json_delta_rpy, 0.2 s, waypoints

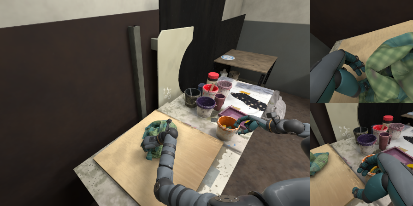R 498 -103 219, 14 63 -76, 99 -14 6, 35, tips 15 22 124, 23 72 125, 6 72 125, -10 40 66, -21 39 59. L 529 372 66, 14 9 -99, -19 -97 -12, 21, tips 15 -29 125, 24 -65 125, 6 -64 125, -10 -40 66, -22 -39 60. Camera -48 347 803, 81 -2 -58, -5 -100 -3

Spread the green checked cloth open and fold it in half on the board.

{"right": {"position": {"x": 0.4, "y": -0.6, "z": -0.1}, "rotation": {"roll": -0.3, "pitch": 0.1, "yaw": -0.2}, "grip": 0.36, "thumb": {"thumb_x": 0.2, "thumb_y": 0.2, "thumb_z": 0.1}, "middle": {"middle_x": 0.0, "middle_y": 0.4, "middle_z": 0.0}, "ring": {"ring_x": 0.0, "ring_y": 0.1, "ring_z": 0.2}, "little": {"little_x": 0.1, "little_y": 0.5, "little_z": -1.0}}, "left": {"position": {"x": 1.2, "y": 4.1, "z": -11.0}, "rotation": {"roll": -0.2, "pitch": -0.2, "yaw": 0.0}, "grip": 0.21, "thumb": {"thumb_x": 0.1, "thumb_y": -0.1, "thumb_z": 0.0}, "index": {"index_x": 0.0, "index_y": 0.2, "index_z": -0.4}, "middle": {"middle_x": 0.0, "middle_y": 0.8, "middle_z": -0.4}, "ring": {"ring_x": -0.2, "ring_y": -0.2, "ring_z": 0.2}, "little": {"little_x": 0.5, "little_y": 0.0, "little_z": -0.7}}}
